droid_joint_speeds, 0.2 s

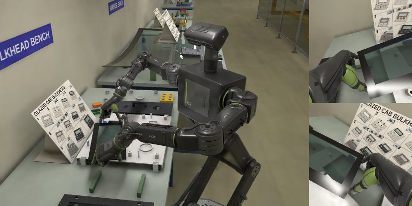R joints 75 97 -85 136 52 -53 85, 389 -340 109, 14 31 -94, 90 -43 -1, 64, tips 15 -10 124, 15 96 126, 7 43 74, -10 41 66, -21 40 59. L joints 91 22 -98 86 77 -43 51, 552 -51 108, -14 -30 -94, -90 43 0, 68, tips 7 8 123, 15 -105 124, 6 -43 74, -10 -40 66, -22 -39 60. Torso joints 429. Base. Camera 949 871 846, -52 -74 -43, -82 58 -1

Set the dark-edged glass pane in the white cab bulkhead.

[0.00, 0.00, 0.00, 0.00, 0.00, 0.00, 0.00, 0.36, 0.000, 0.000, 0.000, 0.000, 0.000, 0.000, 0.000, 0.000, 0.000, 0.000, 0.000, 0.000, 0.000, 0.000, 0.000, 0.00, 0.00, 0.00, 0.00, 0.00, 0.00, 0.00, 0.31, 0.000, 0.000, 0.000, 0.000, 0.000, 0.000, 0.000, 0.000, 0.000, 0.000, 0.000, 0.000, 0.000, 0.000, 0.000, 0.000, 0.000, 0.000, 0.00]
